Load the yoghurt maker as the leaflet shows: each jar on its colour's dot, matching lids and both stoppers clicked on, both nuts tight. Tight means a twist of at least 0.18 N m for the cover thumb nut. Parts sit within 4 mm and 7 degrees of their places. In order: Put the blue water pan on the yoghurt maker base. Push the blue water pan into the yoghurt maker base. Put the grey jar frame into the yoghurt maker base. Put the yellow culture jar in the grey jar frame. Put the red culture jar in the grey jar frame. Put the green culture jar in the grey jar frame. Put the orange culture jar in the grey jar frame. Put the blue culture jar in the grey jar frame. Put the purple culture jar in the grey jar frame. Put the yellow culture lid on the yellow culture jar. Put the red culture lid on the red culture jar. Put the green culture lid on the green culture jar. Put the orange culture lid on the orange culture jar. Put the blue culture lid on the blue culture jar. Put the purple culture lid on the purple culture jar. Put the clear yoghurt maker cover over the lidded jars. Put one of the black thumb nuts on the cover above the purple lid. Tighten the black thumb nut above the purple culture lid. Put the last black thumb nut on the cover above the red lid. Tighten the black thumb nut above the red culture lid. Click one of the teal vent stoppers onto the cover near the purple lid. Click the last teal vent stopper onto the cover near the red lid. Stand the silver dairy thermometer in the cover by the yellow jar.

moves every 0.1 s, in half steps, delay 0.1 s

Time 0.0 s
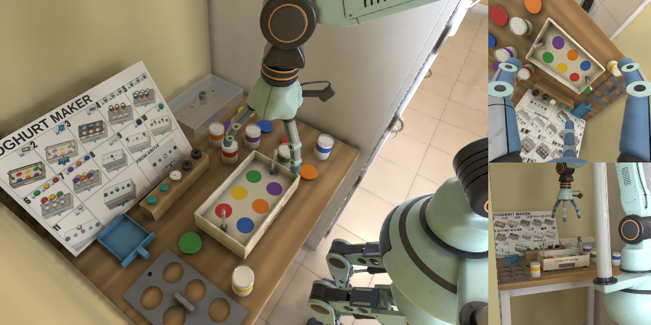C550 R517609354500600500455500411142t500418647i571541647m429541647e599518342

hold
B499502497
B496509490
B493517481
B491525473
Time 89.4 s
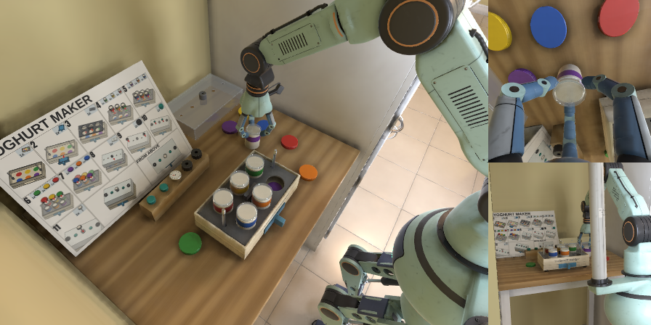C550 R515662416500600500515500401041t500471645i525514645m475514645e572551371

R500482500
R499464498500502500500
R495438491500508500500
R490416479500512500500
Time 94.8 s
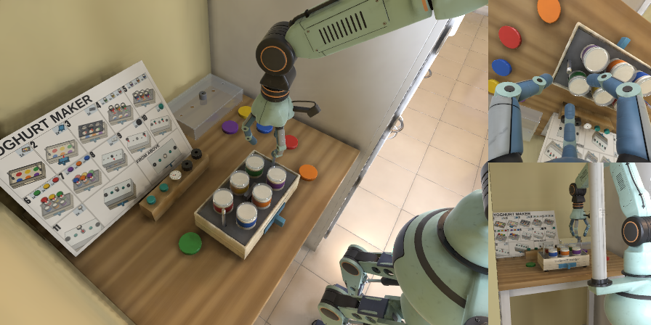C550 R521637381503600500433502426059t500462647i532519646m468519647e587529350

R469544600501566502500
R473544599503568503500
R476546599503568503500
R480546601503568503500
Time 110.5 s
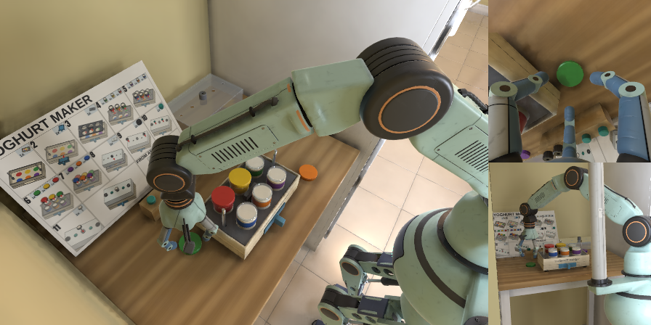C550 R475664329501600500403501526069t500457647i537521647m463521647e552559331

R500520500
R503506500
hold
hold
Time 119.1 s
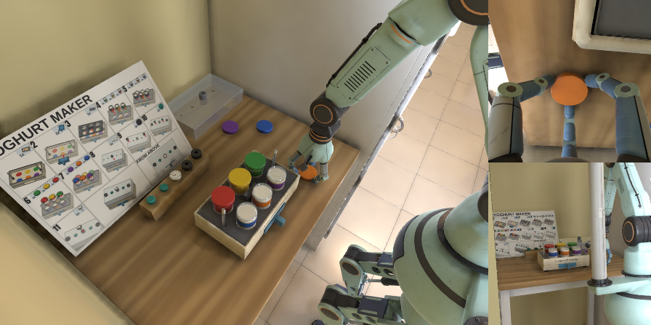C550 R556675386500600500452500588051t500467646i529517646m470517646e586534361

R500490500500498500500
R500472500
R499446498500494500500m512492496
R495424494500490500500
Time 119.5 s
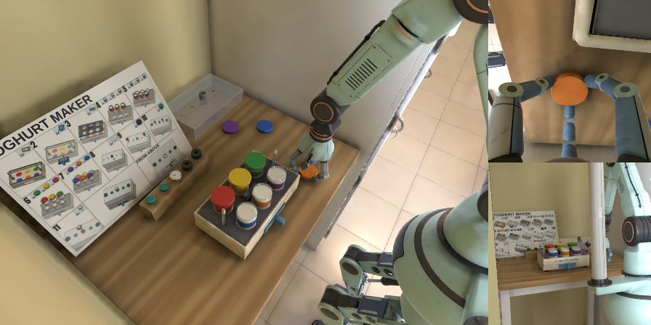C550 R556672386500600500452500587050t500467646i529516646m471517646e588533360

R487410488500488500500
R479406481500486500500
R468412469500484500500
R457422458499482498500
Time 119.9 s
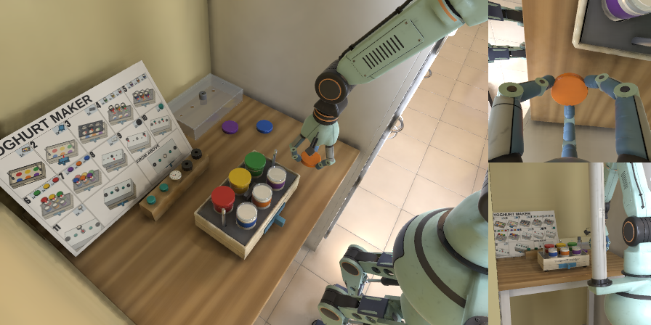C550 R553654384499600501444499583050t500467646i528516646m470517646e598524350

R444438450499482498500
R437456441500482500500
R430472436500482500500
R426482432497480500500
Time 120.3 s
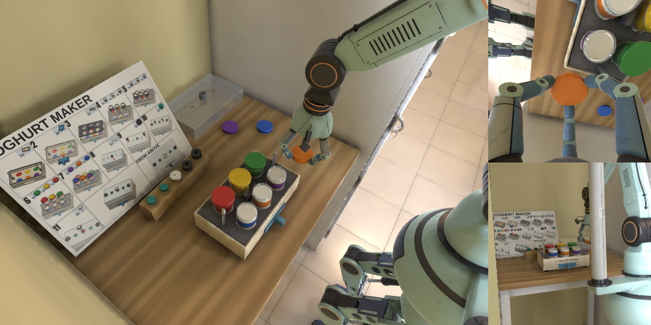C550 R542640373500600501433499574050t500467646i528516646m470517646e602521343

R426488432497482500500
R427492433498484501500
R435508439498486501500
R449526452498488501500
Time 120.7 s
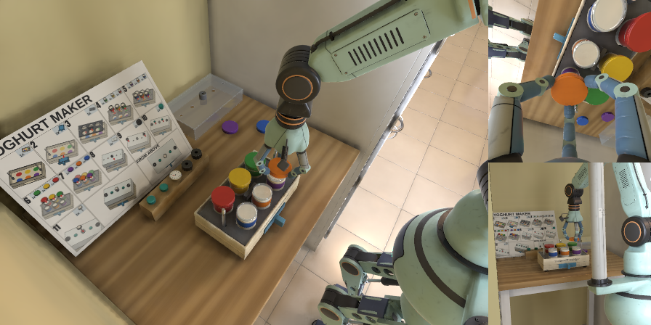C550 R525637358500600501424500564050t500467646i528516646m470517646e594523341

R468534472
R488532489498496501500
R499520498
hold
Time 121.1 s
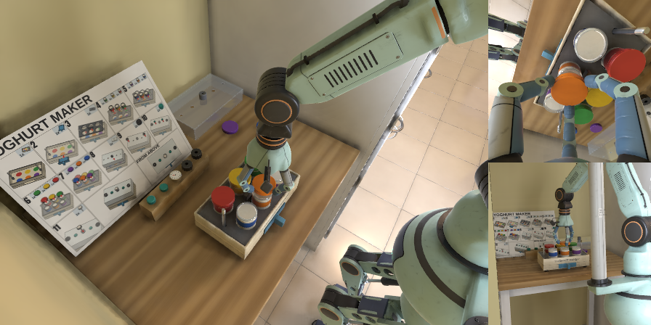C550 R518643351500600500420500560050t500467646i528516646m470517646e586527340

hold
hold
R499508498504500502500
R499516498507500502500
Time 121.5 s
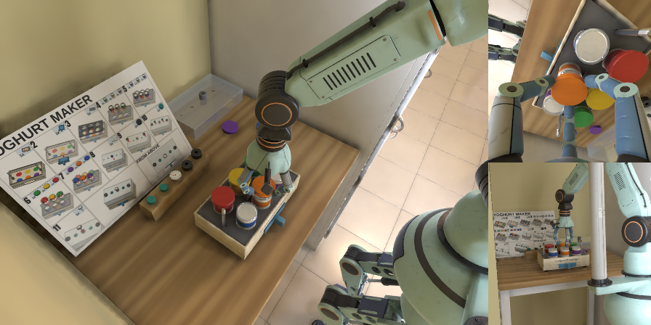C550 R518644351500600500420500559050t500467646i528516646m470517646e586527340

R500518497
R502518499
R501516502
R500514503
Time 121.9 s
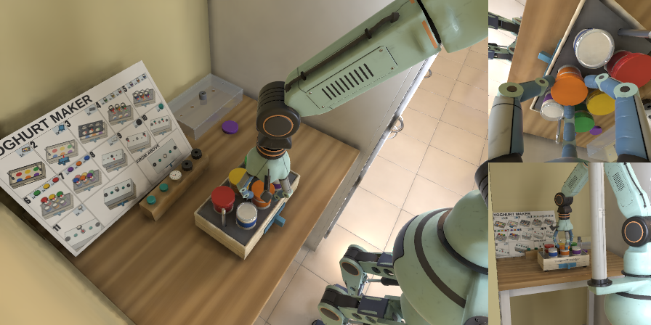C550 R518648351499600503420498559050t500467646i528516646m470517646e584528340

R500512500
R499510498
R500508500
R500508500
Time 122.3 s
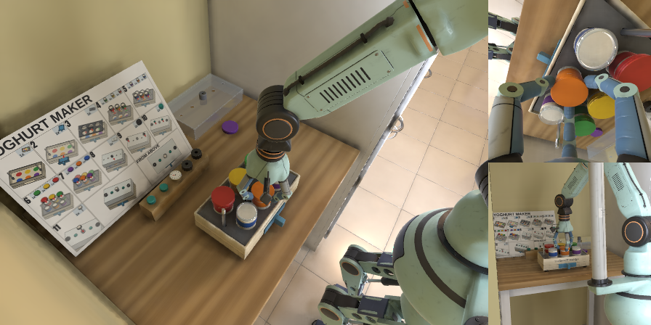C550 R518649351499600503419498559049t500468646i528516646m470516646e583529340

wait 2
R500504500t500506498i493496498m509493497
R500502500t500502499i497499499m503498499
R500498500t500499500i501500500m499501500
R500494500t500497500i502501500m498502500
R500482500t500495500i504502500m496502500
R500466503t500494500i505503500m495503500
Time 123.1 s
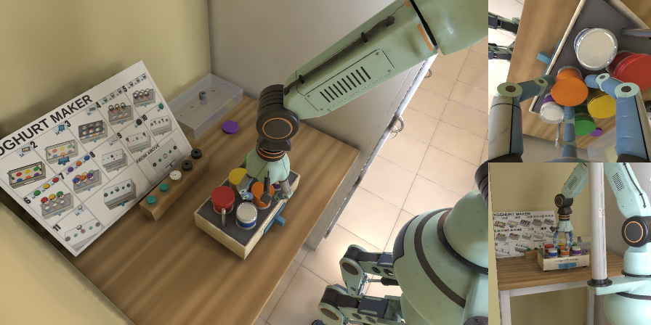C550 R518649351499600503419498559054t500466646i530517646m469518646e584529340

R505448512t500495501m497502501
R511440525500498500500i503501501
R520454554500496500500
R526474583499496498500
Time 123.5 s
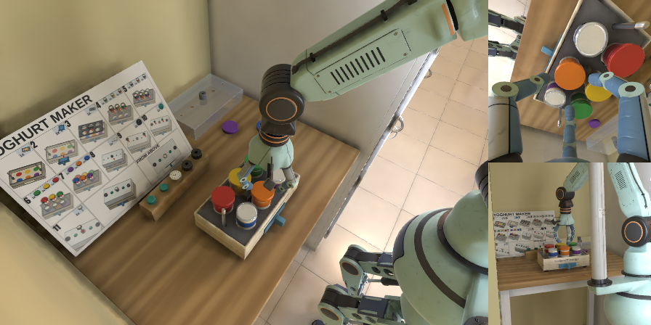C550 R519640353499600503419497559064t500460646i534520646m465520646e590525340

R528498597499496498500
R526512601502494499500t500498500i502502500m498501500
R521520602502494499500
R519522602500494500500
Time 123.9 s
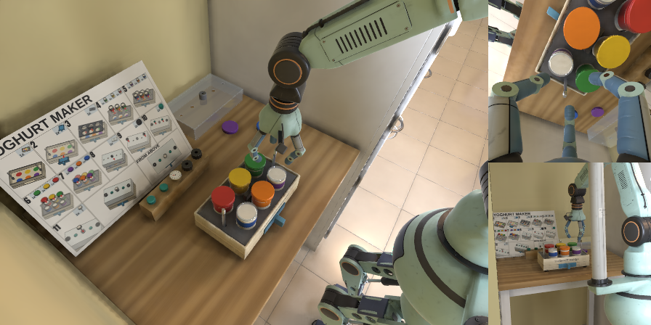C550 R525637373499600502417498556066t500459647i536520647m464521647e593525345

R514522603500494500500t500499500
R510520602502494499500
R504520604502494499500
R500522605502494499500
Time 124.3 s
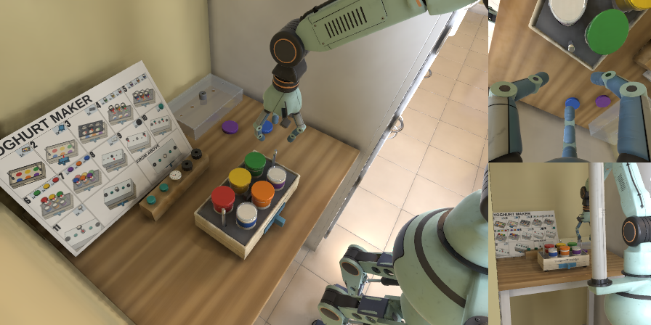C550 R528641396499600501414499552070t500457647i537522647m463521647e589530355

R497524602500494500500
R495530602500496500500
R491542594500496500500
R487556587502494499500
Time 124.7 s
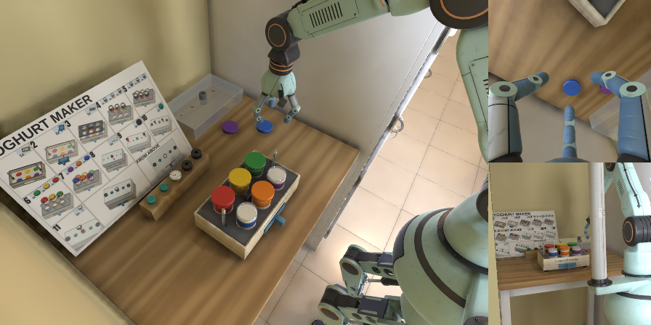C550 R528647418500600500412500548070t500457647i537522647m463521647e583539368

R488572566
R491582545501496502500
R494566524
R496544508
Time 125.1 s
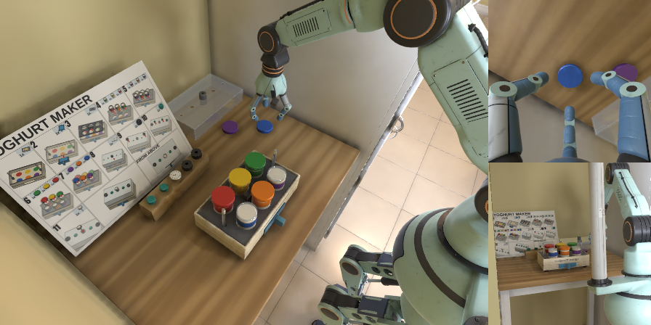C550 R526661434500600499411501545070t500457647i537522647m463521647e577554379

R498522501
hold
hold
hold
